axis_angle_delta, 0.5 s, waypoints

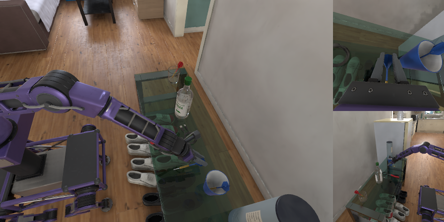R 800 -242 70, 67 -23 -71, -4 -96 27, 22. Camera 554 -433 753, 19 57 -80, 97 -25 4

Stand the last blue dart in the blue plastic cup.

position: -0.1 -3.9 13.9; rotation: -0.01 -0.97 -0.25 30.4; gripper: 1.3
